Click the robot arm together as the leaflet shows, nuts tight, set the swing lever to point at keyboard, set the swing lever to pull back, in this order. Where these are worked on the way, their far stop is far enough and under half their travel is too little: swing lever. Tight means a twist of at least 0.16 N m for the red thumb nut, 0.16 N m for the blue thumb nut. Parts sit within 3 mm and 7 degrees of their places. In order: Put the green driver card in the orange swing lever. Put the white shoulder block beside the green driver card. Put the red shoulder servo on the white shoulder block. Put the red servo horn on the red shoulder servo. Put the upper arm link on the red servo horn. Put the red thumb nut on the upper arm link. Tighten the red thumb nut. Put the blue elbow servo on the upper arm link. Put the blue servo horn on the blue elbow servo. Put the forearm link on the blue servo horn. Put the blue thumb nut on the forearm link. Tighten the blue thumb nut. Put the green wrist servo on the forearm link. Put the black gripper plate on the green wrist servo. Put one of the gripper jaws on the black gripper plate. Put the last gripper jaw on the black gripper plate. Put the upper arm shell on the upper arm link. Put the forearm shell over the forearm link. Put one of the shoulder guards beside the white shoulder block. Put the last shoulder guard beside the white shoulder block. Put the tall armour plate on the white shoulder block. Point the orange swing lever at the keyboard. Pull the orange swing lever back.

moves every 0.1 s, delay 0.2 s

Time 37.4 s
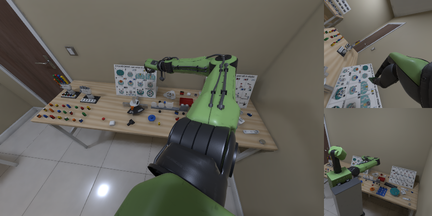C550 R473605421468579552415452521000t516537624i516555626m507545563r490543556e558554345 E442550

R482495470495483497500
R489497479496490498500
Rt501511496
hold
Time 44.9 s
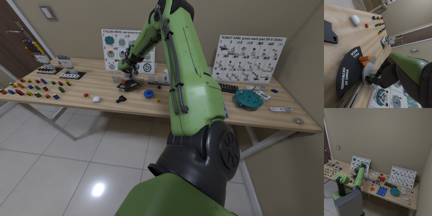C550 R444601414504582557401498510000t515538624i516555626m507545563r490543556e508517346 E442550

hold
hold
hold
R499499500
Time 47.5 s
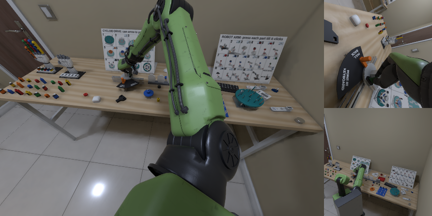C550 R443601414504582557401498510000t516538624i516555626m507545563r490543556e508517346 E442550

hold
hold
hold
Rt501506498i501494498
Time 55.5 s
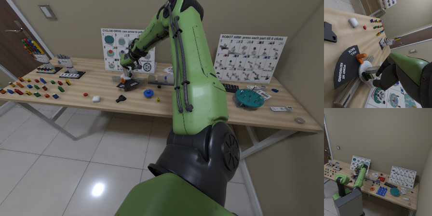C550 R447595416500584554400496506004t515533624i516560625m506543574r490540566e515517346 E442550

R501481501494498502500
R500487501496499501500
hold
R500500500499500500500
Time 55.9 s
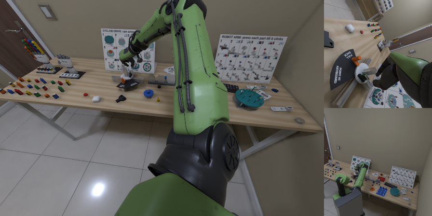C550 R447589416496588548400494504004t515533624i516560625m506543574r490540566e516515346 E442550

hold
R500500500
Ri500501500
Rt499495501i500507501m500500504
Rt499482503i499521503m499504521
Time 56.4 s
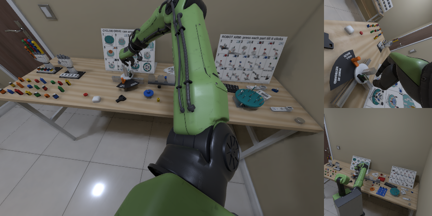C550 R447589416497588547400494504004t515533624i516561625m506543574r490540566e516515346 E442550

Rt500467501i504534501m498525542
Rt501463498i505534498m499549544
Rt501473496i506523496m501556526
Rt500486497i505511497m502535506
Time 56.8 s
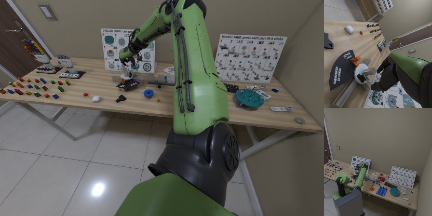C550 R447589416497588547400494505050t515508627i517589628m505557610r490540566e516515346 E442550

Rm502517500
hold
hold
R500499500m500501500
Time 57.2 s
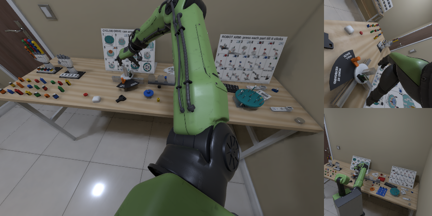C550 R447589416497588547400494504096t515488623i523605624m506604625r490540566e516515346 E442550

R500495500e501497500
R500488500e501489500
R500480499e501481500
R500474499e501476500
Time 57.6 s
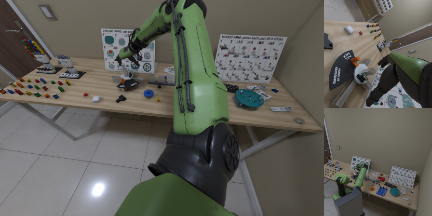C550 R447588416496588547400494504096t515488623i523606624m507606626r490540566e516515345 E442550

R500472499e502475500
R500472500e501476500
R500475500e501477500
R500477499e501477500
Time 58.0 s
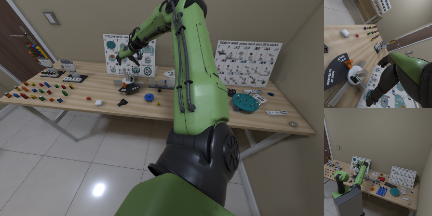C550 R447587416496588547400493504096t515488623i523606624m507606626r490540566e516515345 E442550

R500477499e501477500
R500478499e500478500
R500484499e500481501
Re500490501
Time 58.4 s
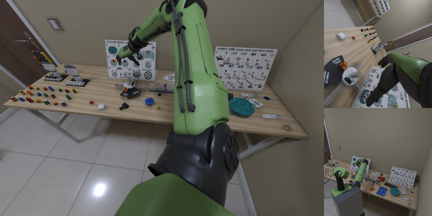C550 R447587416496588547400493504096t515488623i523606624m507606626r490540566e516515345 E442550

hold
hold
R500499501
hold
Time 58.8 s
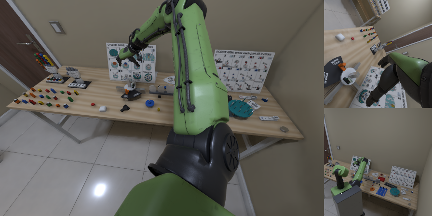C550 R447588416496588547400494504096t515488623i523606624m507606626r490540566e516515345 E442550

B500500499
B500500489
B500500471
R502500501 B500500454
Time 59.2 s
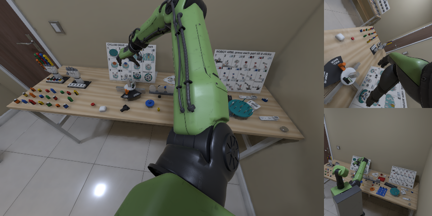C550 R447588416497588547400494504096t515488623i523606624m507606626r490540566e516515346 E442550

B500500448
B500500455
B500500473
B500500488
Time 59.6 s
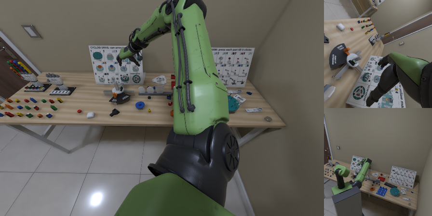C550 R447588417496588547400494504096t515488623i523606624m507606626r490540566e515515345 E442550

R496500498 B502500489
R498500499 B505500477
R501500501 B509500463
R503500502 B512500452
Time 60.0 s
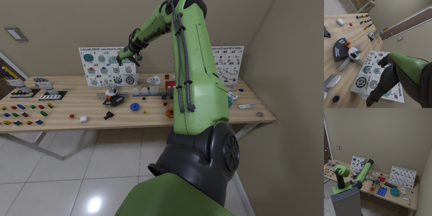C550 R447588416497588547400494504096t515488623i523606624m507606626r490540566e516515346 E442550

B514499443
B516499436
R501499500 B517499430
B518499425
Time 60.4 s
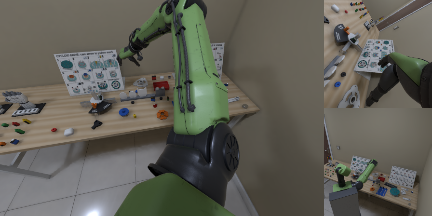C550 R448588417496588547400494504096t515488623i523606624m507606626r490540566e516515346 E442550

B518499422
B518499423
B518499425
B516499430
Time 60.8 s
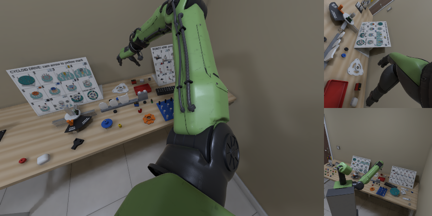C550 R448588417496588547400494504096t515488623i523606624m507606626r490540566e516515346 E442550

B514499437
B512499447
R499500499 B510499457
R498500499 B506499470
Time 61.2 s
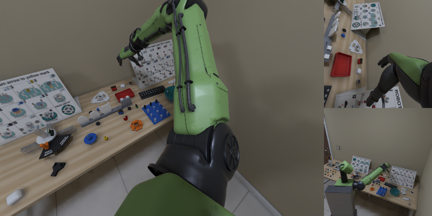C550 R448588417496588547400493504096t515488623i523606624m507606626r490540566e516515346 E442550

B503500483
R499499499
R499499499
hold
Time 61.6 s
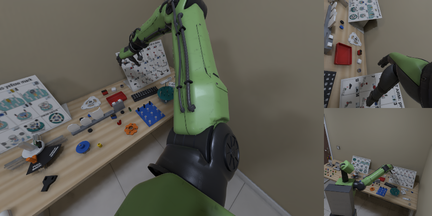C550 R447588416496588547400494504096t515488623i523606624m507606626r490540566e516515346 E442550

hold
R500499500 B500500500
R500495500e500495500
R500489500e500489500
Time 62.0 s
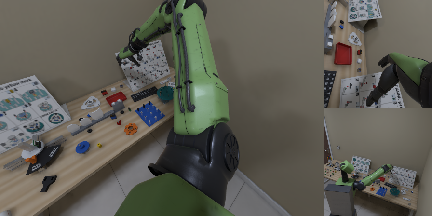C550 R447588416496588547400494504096t515488623i523606624m507606626r490540566e516515345 E442550

R500486499e500486500
R500490499e500490500
hold
hold
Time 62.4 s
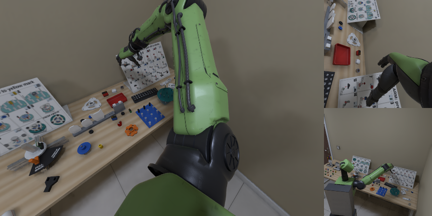C550 R447588416496588547400494504096t515488623i523606624m507606626r490540566e516515346 E442550

hold
hold
hold
R506489510504502503500t500508501i500487501m500492499
R512478522508505507500t500511501i500485501m500488499
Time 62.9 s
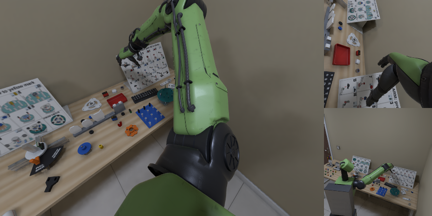C550 R447588416496588547400494504096t515488623i523606624m507606626r490540566e516515345 E442550

R519469531510507509500t500513501i500492501m500488500
R523467533511509509500t500505500i500496500m500494500
R526466534512510509500i500498500m500499500
R528467532512510509500t500505500i500495500m500498500r500500499
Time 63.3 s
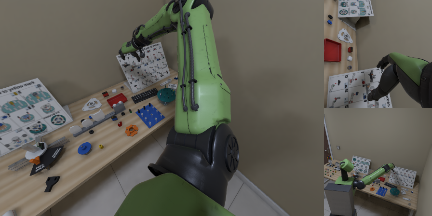C550 R453578426492582557402483510078t515500624i523593626m507594625r490540566e524516346 E442550

R531469531511510509500t500503500i501500500m500497500r500499500
R534470530511511509500t500505500i500498500r500500499
R537472529511512509500t500499500i500501500r500500501
R539474527511513508500t500499500i500501500
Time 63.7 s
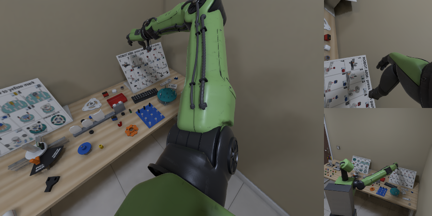C550 R465565440491571570408468521071t515504624i524589625m507591625r490540566e534519346 E442550

R542477526510513508500
R544479524509513508500
R546482522508514508500
R547486520508515507500
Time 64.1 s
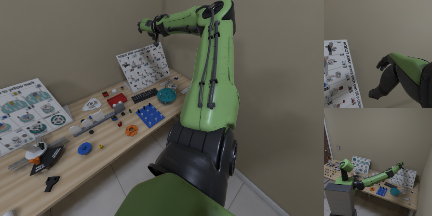C550 R482554452497559581417453531072t515504624i524590625m507590625r490540567e543524346 E442550

R549490519507516507500
R551494517506516507500
R552498514505517507500
R552503512504517507500
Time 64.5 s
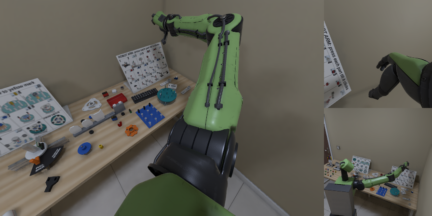C550 R503548461509551586431441542072t515504624i524590625m507590625r490540567e550531345 E442550

R552509510503518507500
R551514508501518507500
R548520505500518507500
R545523503499517507500
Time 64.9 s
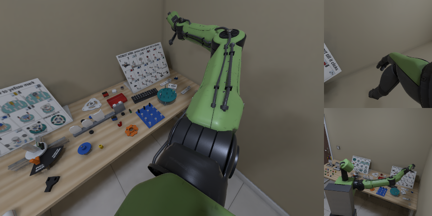C550 R525551466525548584449433554072t515504624i524590625m507590625r490540567e555540345 E442550

R531519500499513505500
R517512499499508502500
R512507498499505501500e503516499
R511506498499504501500e501532499
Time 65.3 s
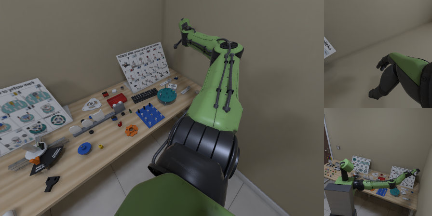C550 R541559467538552577468430563072t515504624i524590625m507590625r490540567e557546345 E442550

R505509499498504502500e497537501
R503508500498503501500
R505506500499503501500
R508505498499504501500
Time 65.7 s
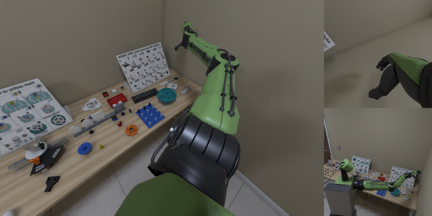C550 R545563466541555573473431567072t515504624i524590625m507590625r490540567e556558345 E442550

R509506498499504501500
R512518497497507503500
R518533495494512505500
R519545492491514506500
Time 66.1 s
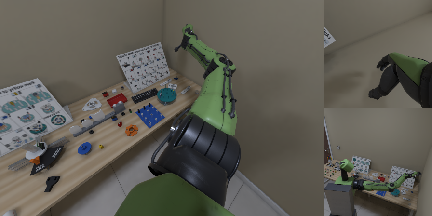C550 R548566466544557570478432569072t515504624i524590625m507590625r490540567e556559345 E442550

R515550490490514506500
R507551487488513506500
R500551485487512506500
R493550483486511506500
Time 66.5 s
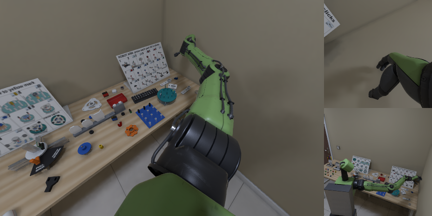C550 R556585462550569553498440580072t515504624i524590625m507590625r490540567e552569345 E442550

R487549482486510506500
R480546482485508506500
R475543481485506506500
R470540480485504505500
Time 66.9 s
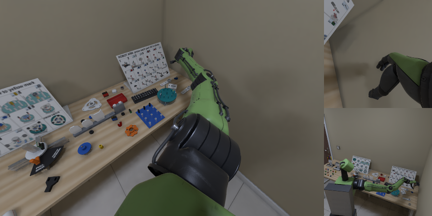C550 R552607454550582530515458589072t515504624i524590625m507590625r490540567e543578346 E442550

R467537479485503505500
R464533478485502505500
R461529478485501505500
R462527479486500505500
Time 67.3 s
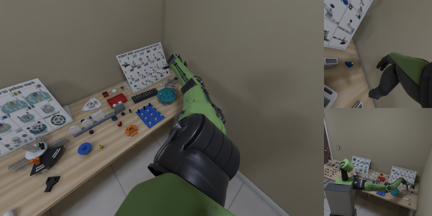C550 R539624445544589508523480595072t515504624i524590625m507590625r490540567e532584346 E442550

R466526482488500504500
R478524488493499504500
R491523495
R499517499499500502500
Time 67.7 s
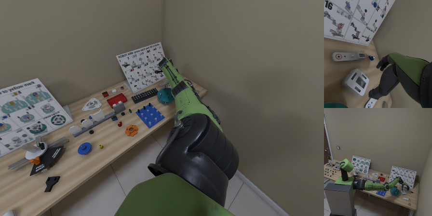C550 R524635436539592491524499597072t515504624i524590625m507590625r490540567e523587346 E442550

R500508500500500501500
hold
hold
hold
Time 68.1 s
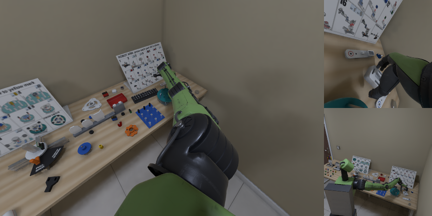C550 R523641435537593491523501597072t515504624i524590625m507590625r490540567e522588345 E442550

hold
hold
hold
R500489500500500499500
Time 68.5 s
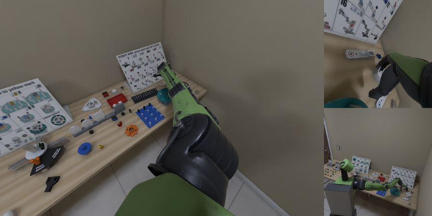C550 R523641436537593491523500597072t515504624i524590625m507590625r490540567e522588345 E442550

R500477500499500498500
R499462501
R498452502500500498500
R496447501
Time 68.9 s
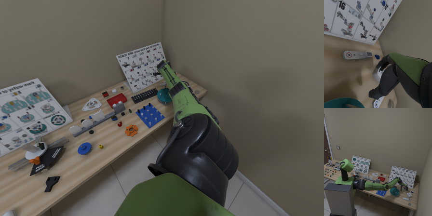C550 R523635436538592490523501597072t515504624i524590625m507590625r490540567e523586346 E442550

R490451499500497499500
R474466498502491499500
R456486497503485499500
R446500496504482500500
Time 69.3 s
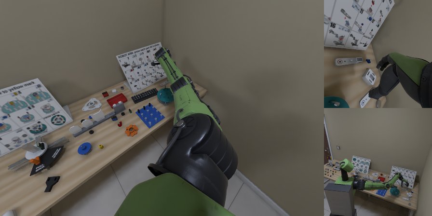C550 R520614436540591492520499598072t515504624i524590625m507590625r490540567e523582348 E442550

R444504495505482501500
R445506491505482501500
R445505488505482502500
R446504485505482502500
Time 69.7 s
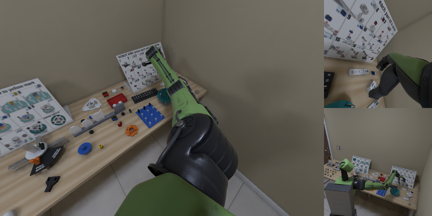C550 R498614435540591508495493600072t515504624i524590625m507590625r490540567e519589345 E442550

R446503483505483502500
R448502480505483503500
R449500478505483504500
R451500475505484504500
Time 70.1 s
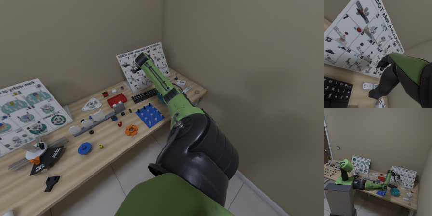C550 R476615429534591525471485594072t515504624i524590625m507590625r490540567e514597341 E442550

R451499472505484504500
R453497470506484504500
R455496468506484505500
R457494465506485506500
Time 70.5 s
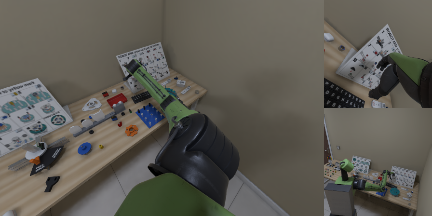C550 R456615418521590538450476583072t515504624i524590625m507590625r490540567e511604335 E442550

R458493463506485506500
R460491461506485506500
R463490460506486507500
R466487458506486508500
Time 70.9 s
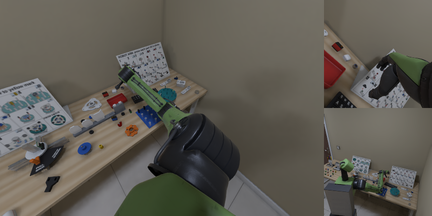C550 R438612404504587549436465568072t515504624i524590625m507590625r490540567e507611329 E442550

R469485457506487508500
R472483455506487509500
R475481455507487509500
R479479454507488510500
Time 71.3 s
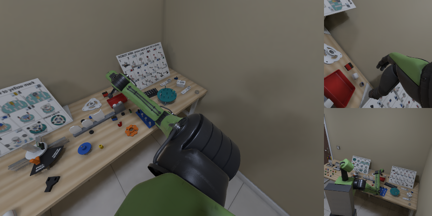C550 R424606387485581556429452551072t515504624i524590625m507590625r490540567e505618321 E442550

R482477453506489511500
R486476453506489511500
R490480456507490511500
R493505468504492509500
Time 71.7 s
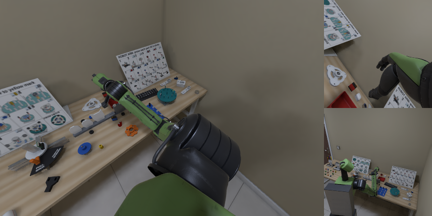C550 R415596368464572559430437533072t515504624i524590625m507590625r490540567e502624311 E442550

R496532481501494506500
R499547492499496503500
R502545496499497502500
R502529498
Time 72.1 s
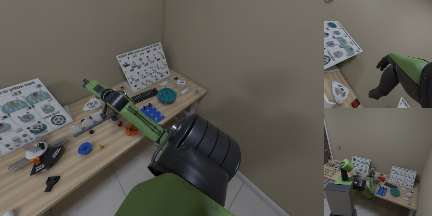C550 R412600357450564558434428522072t515504624i524590625m507590625r490540567e509630301 E442550

hold
hold
hold
B500500495
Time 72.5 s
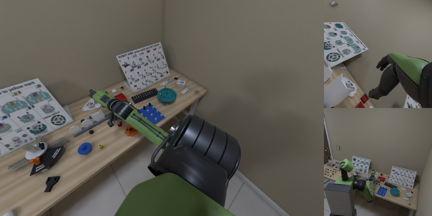C550 R412610356448564556435427522072t515504624i524590625m507590625r490540567e513631299 E442550

B500500481
B500500463
R501500501 B500500447
R502500501 B500500440
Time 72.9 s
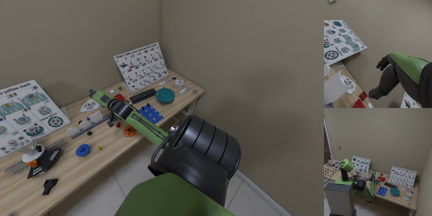C550 R412610356448564556435428522072t515504624i524590625m507590625r490540567e513631299 E442550

B500500444
B500500455
B500500474
R498500499
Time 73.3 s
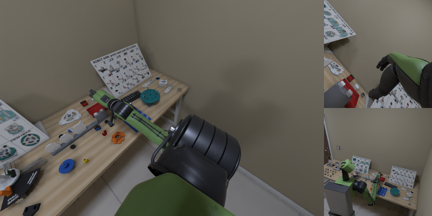C550 R413610356448564556435427522072t515504624i524590625m507590625r490540567e513631299 E442550

R498500499
hold
hold
hold
